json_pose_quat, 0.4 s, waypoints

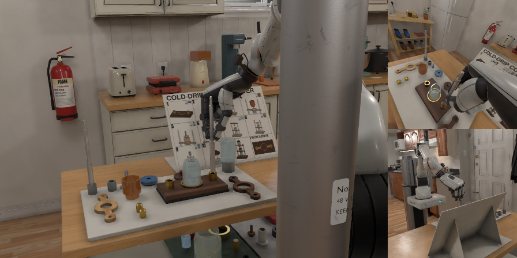R 704 -72 186, -15 25 -96, 88 47 -1, 0, tips 22 50 176, 24 77 178, 9 64 89, -14 61 79, -31 60 72. Camera -254 313 466, 92 -31 -25, -33 -94 -4
{"arm": {"position": [0.704, -0.072, 0.186], "rotation": [0.130, -0.509, -0.848, -0.071], "gripper": 0.000, "thumb": [0.022, 0.050, 0.176], "index": [0.024, 0.077, 0.178], "middle": [0.009, 0.064, 0.089], "ring": [-0.014, 0.061, 0.079], "little": [-0.031, 0.060, 0.072]}}

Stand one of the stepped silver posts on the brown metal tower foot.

{"arm": {"position": [0.704, -0.071, 0.186], "thumb": [0.023, 0.060, 0.174], "index": [0.025, 0.066, 0.174], "ring": [-0.014, 0.062, 0.079], "little": [-0.030, 0.059, 0.073]}}
